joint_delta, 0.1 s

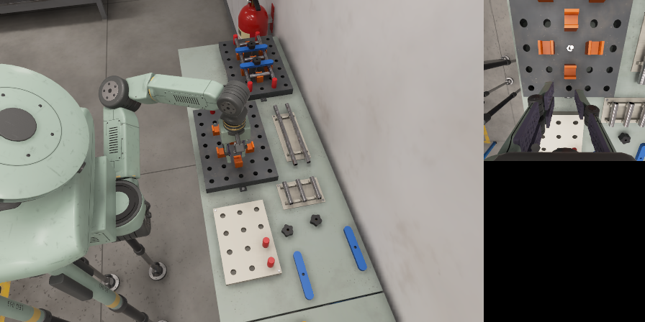R joints -90 112 64 115 59 102 56, 563 161 135, 0 1 -100, 100 0 0, 33. Torso joints 581. Base. Camera 462 -431 1006, 11 54 -84, 98 -20 0

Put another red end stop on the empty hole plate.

R564507495525484484411500
